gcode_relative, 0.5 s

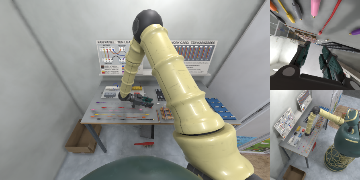R 576 -306 68, -33 -89 -33, 94 -35 0, 39. Base. Head -18 40. Camera 131 -27 638, 73 -24 -64, -31 -95 0

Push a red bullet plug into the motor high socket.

G91 G1 X-0.8 Y-0.4 Z-28.1 A-0.2 B-0.4 C0.5 S20.5
